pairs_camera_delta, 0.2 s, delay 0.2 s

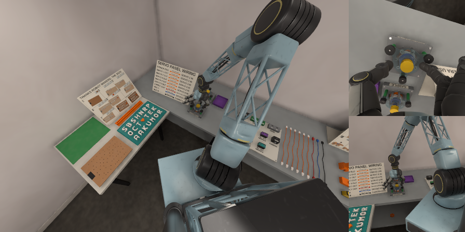R 210 -93 1019, 0 55 83, -93 -31 21, 68, tips 0 -48 174, 30 125 157, 0 43 178, -30 125 157. Base. Camera 872, 0 -56 -83

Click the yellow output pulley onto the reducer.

position x=-10 y=-10 z=-52 rotation rx=-0.2 ry=+0.1 rz=-0.5 grip=+9 thumb thumb_x=+0 thumb_y=+0 thumb_z=-1 index index_x=+0 index_y=+0 index_z=+0 middle middle_x=+0 middle_y=+9 middle_z=+0 ring ring_x=+0 ring_y=+0 ring_z=+0 | base forward=+0 left=+0 turn_left=+0.0
